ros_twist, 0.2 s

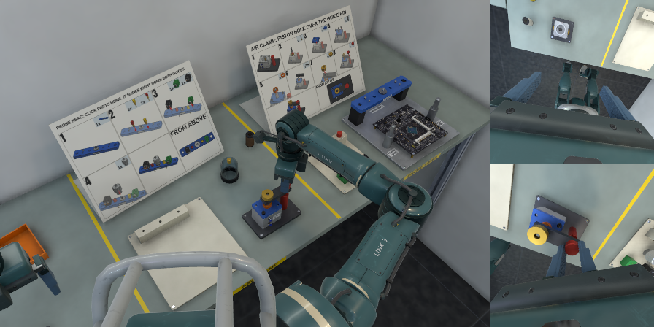R 439 -492 968, 0 0 -100, 62 -79 0, 24. L 354 137 1202, 0 0 -100, 0 -100 0, 110. Base. Camera -74 -2 1860, 54 -37 -76, -57 -82 0

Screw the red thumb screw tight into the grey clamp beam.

right_twist: {linear: {x: 0.001, y: 0.002, z: 0.000}, angular: {x: 0.02, y: -0.02, z: -0.01}}
right_gripper: {position: 0.035}
left_twist: {linear: {x: 0.000, y: 0.000, z: 0.000}, angular: {x: 0.00, y: 0.00, z: 0.00}}
left_gripper: {position: 0.110}
cmd_vel: {linear: {x: 0.000, y: 0.000}, angular: {z: 0.00}}
